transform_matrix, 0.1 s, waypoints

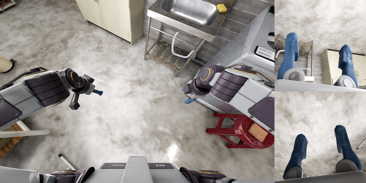R 360 -241 979, 0 0 -100, -100 0 0, 48. L 394 219 978, 25 0 -97, 48 87 13, 72. Base. Head 0 69. Camera 216 -1 1399, 36 0 -93, 0 -100 0
right matrix: -0.001 -1.000 0.002 0.360 -1.000 0.001 -0.003 -0.241 0.003 -0.002 -1.000 0.979; gripper: 0.048
left matrix: -0.841 0.480 0.252 0.394 0.496 0.868 0.001 0.219 -0.218 0.126 -0.968 0.978; gripper: 0.072
base: 0.000 0.000 0.000
head: 0.001 1.200

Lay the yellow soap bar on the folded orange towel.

right matrix: -0.001 -1.000 0.003 0.360 -1.000 0.001 -0.002 -0.240 0.002 -0.003 -1.000 0.979
left matrix: -0.832 0.490 0.259 0.394 0.508 0.861 0.004 0.221 -0.221 0.135 -0.966 0.979
base: 0.026 0.083 0.090
head: 0.018 1.200
